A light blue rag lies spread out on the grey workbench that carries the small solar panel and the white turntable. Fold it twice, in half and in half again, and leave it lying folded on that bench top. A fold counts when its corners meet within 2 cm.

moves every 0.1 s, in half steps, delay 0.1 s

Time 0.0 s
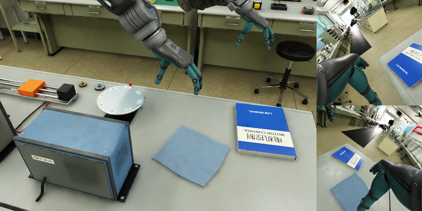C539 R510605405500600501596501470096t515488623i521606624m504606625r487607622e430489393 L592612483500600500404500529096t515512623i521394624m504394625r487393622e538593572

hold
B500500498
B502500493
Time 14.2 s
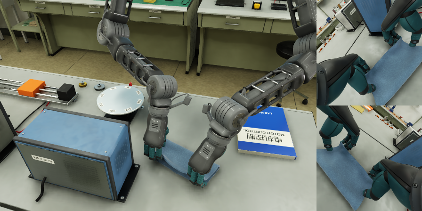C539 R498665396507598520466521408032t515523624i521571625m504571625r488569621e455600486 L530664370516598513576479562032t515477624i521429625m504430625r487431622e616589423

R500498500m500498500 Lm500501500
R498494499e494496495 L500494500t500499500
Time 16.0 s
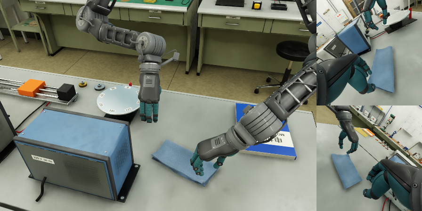C539 R492638412500600500491500400029t515525624i521569625m504569625r488569621e433593502 L534654370501600505600499493030t515476624i521431625m504431625r487430622e623582418

R440482530500490500500 L507504503500534509500
R442482531500490500500 L510504502500536509500
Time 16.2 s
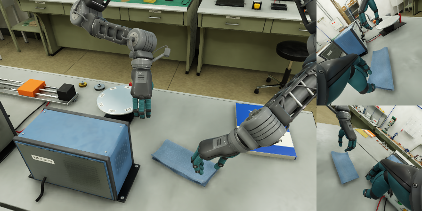C539 R484635416500600500496500400029t515525624i521569625m504569625r488569621e424587509 L534654371498600506597504478030t515476624i521431625m504431625r487430622e621582417

R443482529500488500500 L508502501500536511500
R446484528500488500500e444438532 L508502501500534511500
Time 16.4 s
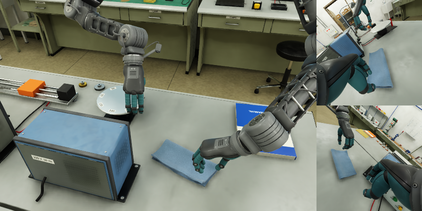C539 R478633419500600500501500400029t515525624i521569625m504569625r488569621e419581513 L535655371494600506593507465030t515476624i521431625m504431625r487430622e619582417

R449486525501490498500 L508504501500534509500
R456486524501492498500 L508502501500532509500
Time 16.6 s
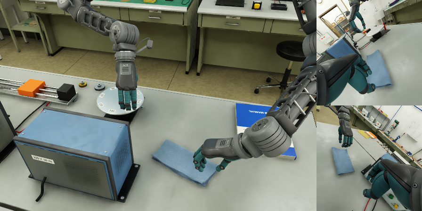C539 R473632422500600500505500400029t515525624i521569625m504569625r488569621e413575516 L536655371492599507588511454030t515476624i521431625m504431625r487430622e616582416

R466488518500494500500 L506502501499526506500
R477492512500496500500 L506502501500518504500
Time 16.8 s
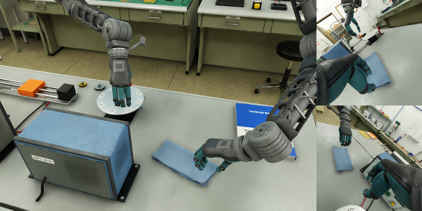C539 R470630424500600500506500400029t515525624i521569625m504569625r488569621e411572518 L536655371490599507584513447030t515476624i521431625m504431625r487430622e615582415

R489496506 L504502502499510502500
hold
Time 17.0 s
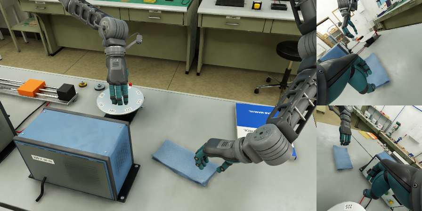C539 R468630425500600500508500400029t515525624i521569625m504569625r488569621e409569519 L537655371489599508580514442030t515476624i521431625m504431625r487430622e613582414

hold
hold
L498506499
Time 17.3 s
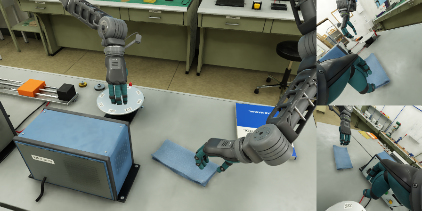C539 R468630425500600500508500400029t515525624i521569625m504569625r488569621e409568520 L537655371489599507580513441030t515476624i521431625m504431625r487430622e613582414

L497526503501500498500
L495548506501502498500
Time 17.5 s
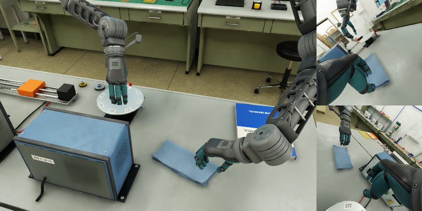C539 R468630425500600500508500400029t515525624i521569625m504569625r488569621e409568520 L537656371489599507580513441030t515476624i521431625m504431625r487430622e612582414

L494554508
L496548505
